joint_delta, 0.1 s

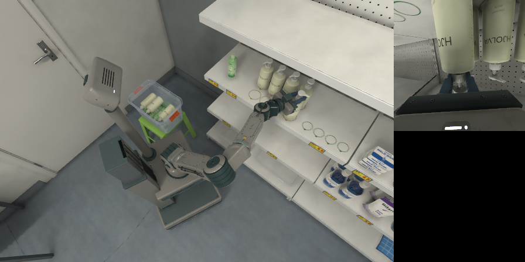R joints 69 48 89 108 -147 34 104, 723 -85 1057, 99 -1 -11, 1 100 0, 28. Torso joints 329. Base. Camera 83 -446 1890, 13 45 -88, 90 -43 -9

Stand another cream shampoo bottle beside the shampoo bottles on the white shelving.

R489491494499512527503472 B500500500
